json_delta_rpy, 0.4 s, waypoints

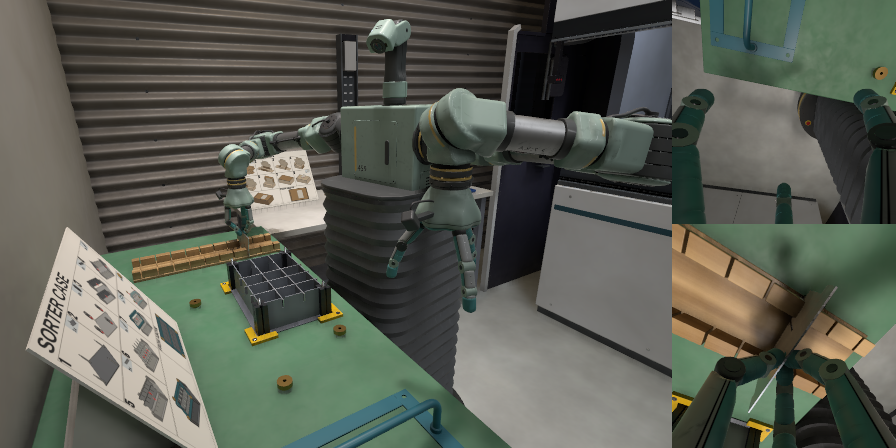R 331 -382 74, 0 0 -100, -98 20 0, 0, tips 0 -8 146, 5 4 146, -6 4 146. L 350 399 202, 0 0 -100, 50 -86 0, 142, tips 0 82 147, 71 -41 147, -71 -41 147. Base. Camera 816 700 472, -60 -73 -32, -77 64 -3

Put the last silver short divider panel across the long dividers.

{"right": {"position": {"x": 0.1, "y": 0.0, "z": 25.0}, "grip": 0.09, "thumb": {"thumb_x": 0.0, "thumb_y": 17.4, "thumb_z": -9.8}, "index": {"index_x": -20.6, "index_y": -12.9, "index_z": -15.5}, "middle": {"middle_x": 19.5, "middle_y": -12.0, "middle_z": -14.5}}, "left": {"position": {"x": -0.1, "y": 0.0, "z": 0.0}, "rotation": {"roll": -0.1, "pitch": 0.0, "yaw": 0.0}}, "base": {"forward": 0.1, "left": 0.0, "turn_left": 0.0}}
